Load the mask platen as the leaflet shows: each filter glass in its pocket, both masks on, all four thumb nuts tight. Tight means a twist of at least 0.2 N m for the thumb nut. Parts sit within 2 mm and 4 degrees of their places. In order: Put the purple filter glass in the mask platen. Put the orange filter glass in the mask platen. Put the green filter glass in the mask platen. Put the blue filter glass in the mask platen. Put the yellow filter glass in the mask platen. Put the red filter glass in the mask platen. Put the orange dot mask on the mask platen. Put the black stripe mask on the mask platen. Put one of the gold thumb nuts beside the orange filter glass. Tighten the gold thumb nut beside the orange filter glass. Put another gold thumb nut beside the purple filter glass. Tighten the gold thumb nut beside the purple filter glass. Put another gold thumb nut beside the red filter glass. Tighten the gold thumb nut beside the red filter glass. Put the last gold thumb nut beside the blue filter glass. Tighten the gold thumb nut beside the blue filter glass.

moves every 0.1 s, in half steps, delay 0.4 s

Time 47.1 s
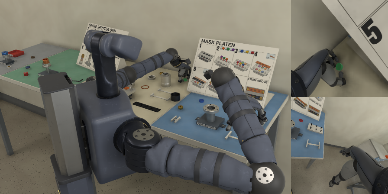C527 R574643482500600500591500541096t515488623i521606624m504606625r487607622l472604602e564634402 L550693683500600500431500428022t517479606i517427608m506456574r490460566l478461560e470651617

Lt500497500i500505500
Lt500499500i500501500
Lt500499499i500502498m500500499l501500499
Lt501497498i501504497m500500497r500500497l501499498
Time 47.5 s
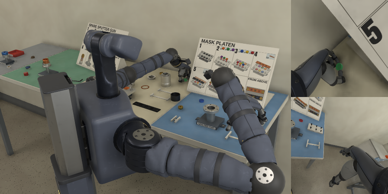C527 R574643482500600500591500541096t515488623i521606624m504606625r487607622l472604602e564634402 L550693683500600500431500428014t517474606i518434608m506456574r490460566l478461560e470651617

Lt500495498i501506497l501500497
Lm500500497r500500497l501500497
Lt500495499i501507498m500500497r500500497
Lt500495498m500500497r500500497l500500498
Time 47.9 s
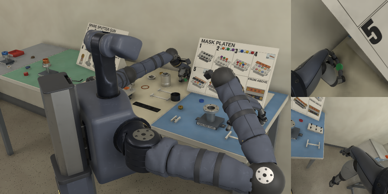C527 R574643482500600500591500541096t515488623i521606624m504606625r487607622l472604602e564634402 L550693683500600500431500428012t517473606i518436607m506456574r490460566l479461559e470651617

Lm500500497r500500497l500500498
hold
L500492500m500500497r500499497l500499498
L500480500
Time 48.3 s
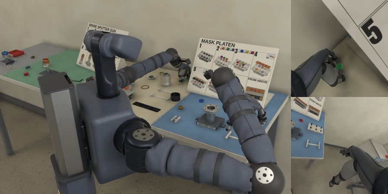C527 R574643482500600500591500541096t515488623i521606624m504606625r487607622l472604602e564634402 L550693683500600500431500428011t518472606i518436608m506456570r490460562l479461556e470651617

L498462499i501508496m500500497l500499498
L495446496r499499498
L483432493e482472514
L470426490499498502500m500499498r500499499l500499499e465474513
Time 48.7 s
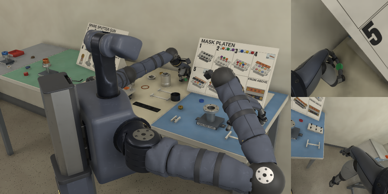C527 R574643482500600500591500541096t515488623i521606624m504606625r487607622l472604602e564634402 L550692683500600500431500428011t518471606i518436608m506456566r491459558l479460553e470651617

L447432481500496500500e437480520
L426446474500496500500t499496498m500499499r500498499l500499499e414492520
L411468470e396494515
L408486467498496499500
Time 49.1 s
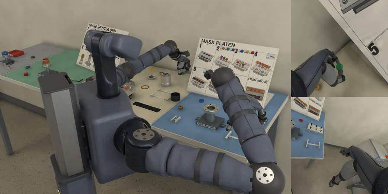C527 R574643482500600500591500541096t515488623i521606624m504606625r487607622l472604602e564634402 L548682682500600500431500428011t518471606i517436608m506456564r490459557l479460552e467647619

L406498466
L406504466498496501500
L404504465498496501500
L404504465
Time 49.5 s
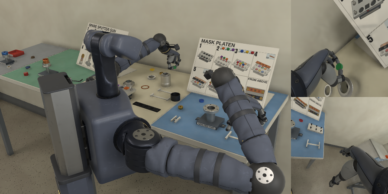C527 R574643482500600500591500541096t515488623i521606624m504606625r487607622l472604602e564634402 L533670677500600501433501426011t518471606i517436608m506455562r490457556l478458551e449644623

L404504465498496499500
L404502465
L404502465498496499500
L404502464498496501500e417436440
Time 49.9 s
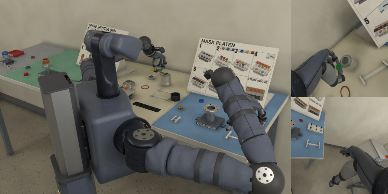C527 R574643482500600500591500541096t515488623i521606624m504606625r487607622l472604602e564634402 L510670669500600501436501424011t517471606i517436608m506455562r490457556l478458551e424639621

L404504465498496501500
L405506468498496499500
L407510468
L411514468500498500500
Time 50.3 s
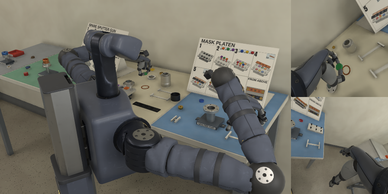C527 R574643482500600500591500541096t515488623i521606624m504606625r487607622l472604602e564634402 L489671661500600501438501422011t517471606i517436608m506455562r490457556l478458551e402622611

L426524474
L445532481498498501500
L469532492
L488526497
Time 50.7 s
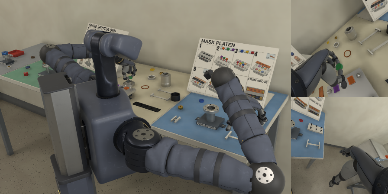C527 R574643482500600500591500541096t515488623i521606624m504606625r487607622l472604602e564634402 L468672653500600500440501420011t517471606i517436608m506455562r490457556l478458551e386611596

L498514499
hold
L500500500
hold
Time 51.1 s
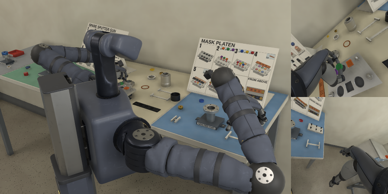C527 R574643482500600500591500541096t515488623i521606624m504606625r487607622l472604602e564634402 L458679650500600500441500420011t517471606i517436608m506455562r490457556l478458551e380607587

hold
L502508501
L502514501
L500514500
L500510500
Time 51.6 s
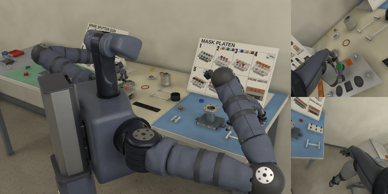C527 R574643482500600500591500541096t515488623i521606624m504606625r487607622l472604602e564634402 L458680650500600499441499419011t517471606i517436608m506455562r490457556l478458551e380608587

hold
L500502500
hold
hold
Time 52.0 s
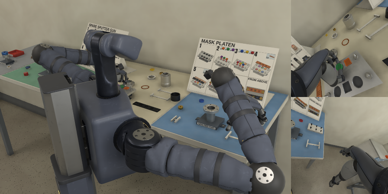C527 R574643482500600500591500541096t515488623i521606624m504606625r487607622l472604602e564634402 L458683650500600499441499419011t517471607i517436608m506455562r490457556l478458551e381608588

Lt500498499i501504498
Lt500499500i500501500
Lt500502500i500499500
Lt499503500i499497500
Lt499504500i499496500
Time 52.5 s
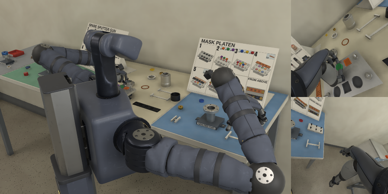C527 R574643481500600500591500541096t515488623i521606624m504606625r487607622l472604602e564634402 L458683650500600500441500419011t517472607i518436608m506455562r490457556l478458551e381608588

Lt499505499i499493500m500501503r500501502l500501501
Lt500504500i499493501m500501507r500504504l501502505
Lt500501500m500502507r500501505l500501504
Li499496500m500500506r500501503l501502504
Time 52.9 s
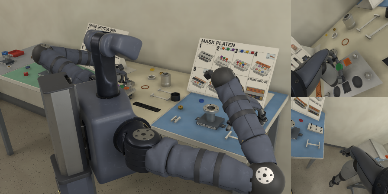C527 R574643481500600500591500541096t515488623i521606624m504606625r487607622l472604602e564634402 L458683650500600500441499419014t517474607i517434607m506455562r490457556l478458551e381608588

Lm500500505r500499504l501501504
Ll501501504
Li500501501r500499503
Li500503500m500500501r500500502
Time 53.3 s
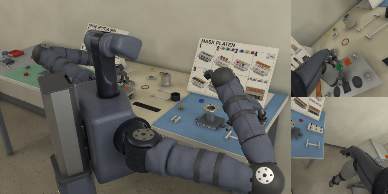C527 R574643481500600500591500541096t515488623i521606624m504606625r487607622l472604602e564634402 L458683650500600500441500420020t517478607i517429607m506457569r490459560l478460555e381608588

L502492499
L505480497i500501500r500501502
L523470492t500497499i500503499m500500499r500501500e498504501
L550464483501498498500t500500499i500501500m500500501r500501501
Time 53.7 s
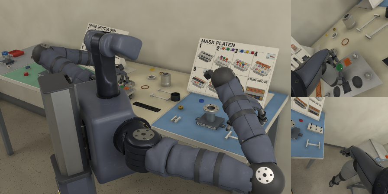C527 R574643481500600500591500541096t515488623i521606624m504606625r487607622l472604602e564634402 L458683650500600499441499419021t517477607i516427608m506457574r490458564l479461559e381608588

L573464474500496500500t500503500i500498500m500500501
L586468472500496500500
L593470469500496500500
L596470468500496500500
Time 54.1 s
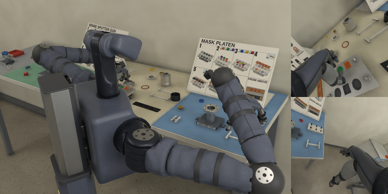C527 R574643481500600500591500541096t515488623i521606624m504606625r487607622l472604602e564634402 L462678648500600500441500419018t517476606i517430607m506457574r490459565l479461559e381608588

L596472466500496500500
L594474466500496500500
L594474468500494500500
L595474470500494500500
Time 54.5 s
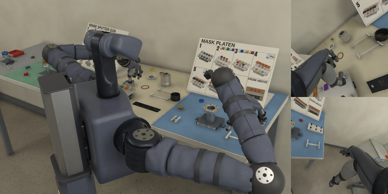C527 R574643481500600500591500541096t515488623i521606624m504606625r487607622l472604602e564634402 L481671642500600500444500417023t517479606i517427608m506457575r490460566l479461559e388612598

L595474470500496500500
L595474470500494500500e643588539
L596474466500494500500
L597472464502496501500
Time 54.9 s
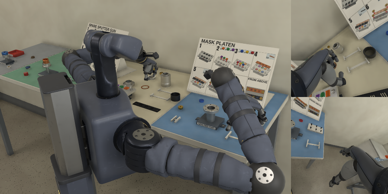C527 R574643481500600500591500541096t515488623i521606624m504606625r487607622l472604602e564634402 L502665635500600500447500415023t517480606i517427608m506457575r490460566l479461559e405624613

L595474464502496501500
L595474464500494500500e614490492
L594476466500494500500e603464487
L594482466502496501500e594458482
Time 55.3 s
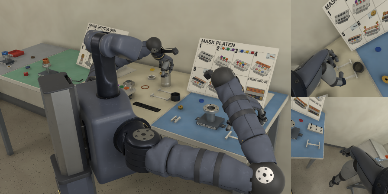C527 R574643482500600500591500541096t515488623i521606624m504606625r487607622l472604602e564634402 L523659628500600499451500413023t517480606i517427608m506457575r490460566l479461559e435643623

L592502467502496499500e581472478
L585530471501496498500e569496475
L564560478500496500500
L539586488501496498500
